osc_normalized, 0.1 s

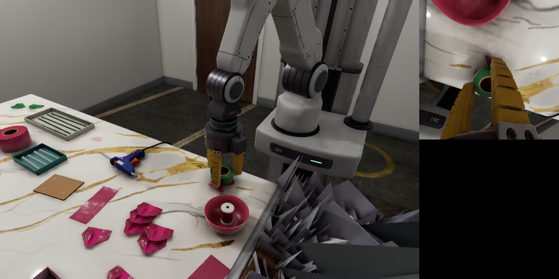R 371 -98 24, 0 0 -100, 65 -76 0, 58. Camera 846 155 466, -72 -44 -53, -52 85 0

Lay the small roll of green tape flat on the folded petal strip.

[-0.001, 0.001, -0.026, 0.000, 0.000, 0.000, 0.20]
